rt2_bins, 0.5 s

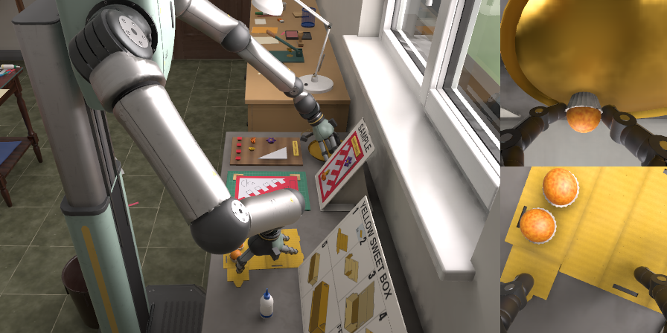R 335 -123 30, -14 26 -96, 88 48 0, 100, tips 0 -60 145, 23 103 129, 0 58 146, -23 103 129. L 660 415 24, 59 -20 -79, 32 95 0, 31, tips 0 25 145, 23 -96 135, 0 -23 146, -23 -94 136. Base. Camera 294 -985 963, 2 81 -58, 100 -3 -1

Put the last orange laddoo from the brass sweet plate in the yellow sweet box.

0 128 128 128 128 128 128 52 128 128 128 128 128 128 128 128 128 128 128 128 127 128 144 128 128 128 223 128 128 128 128 134 132 128 128 128 128 135 132 128 128 128
